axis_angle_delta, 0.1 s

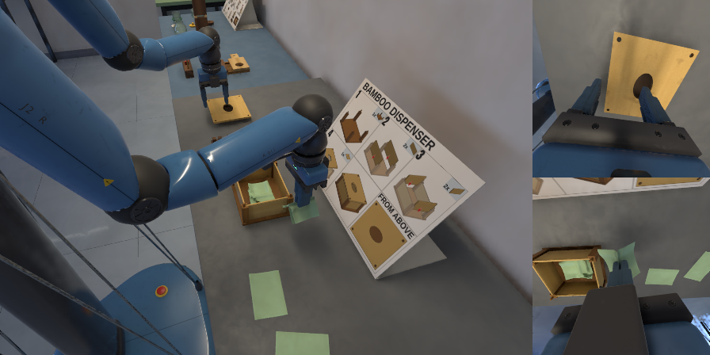R 509 -113 123, 0 0 -100, 6 -100 0, 2. L 447 496 56, 0 0 -100, 100 -6 0, 68. Base. Camera 262 -542 657, 25 68 -69, 94 -35 0

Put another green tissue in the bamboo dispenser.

right position: -1.8 5.0 0.5; rotation: 0.03 0.07 -1.00 2.8; gripper: 0.0
left position: 0.0 0.0 0.0
base: 0.0 0.0 0.0
